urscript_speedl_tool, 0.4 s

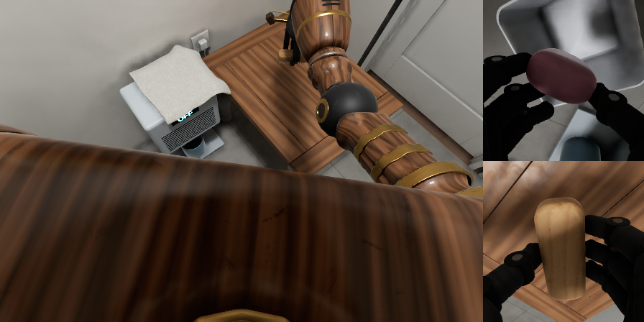R 161 583 582, 1 100 2, 8 -2 100, 30, tips 0 -25 145, 23 23 146, 0 23 146, -23 23 146. L -440 991 229, 13 99 -10, -78 16 60, 31, tips 0 28 144, 23 -33 147, 0 -21 146, -23 -15 144. Head 8 69. Camera 1241, 0 93 36, 100 0 0

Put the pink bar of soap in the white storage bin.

speedl(in_tool([0.000, -0.002, 0.107, 0.00, 0.00, 0.00]), a=5) # right
rq_move(224) # right
set_thumb([0.000, 0.000, 0.000]) # right
set_index([0.000, 0.000, 0.000]) # right
set_middle([0.000, 0.000, 0.000]) # right
set_ring([0.000, 0.000, 0.000]) # right
speedl(in_tool([0.001, 0.018, 0.108, 0.00, 0.00, 0.00]), a=5) # left
rq_move(222) # left
set_thumb([0.000, 0.000, 0.000]) # left
set_index([0.000, 0.000, 0.000]) # left
set_middle([0.000, 0.000, 0.000]) # left
set_ring([0.000, 0.000, 0.000]) # left
set_head([0.00, 0.00])
